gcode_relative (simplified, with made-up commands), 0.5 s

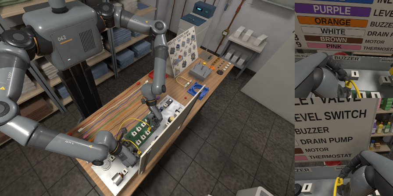R 653 -111 94, 5 60 -80, 94 -30 -17, 1, tips 15 35 123, 25 59 125, 6 45 63, -14 42 56. L 604 47 94, 5 -60 -80, -94 -31 17, 1, tips 15 -34 123, 25 -59 125, 6 -45 63, -14 -42 56. Base. Camera 791 -278 858, -36 49 -79, 75 66 8

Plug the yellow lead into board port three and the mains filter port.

T1 G91 G1 X0.3 Y1.3 Z-15.2 A0.6 B0.1 C0.2 S0.3
T2 G91 G1 X-3.2 Y-0.9 Z-15.1 A-0.6 B-0.2 C-0.1 S0.0
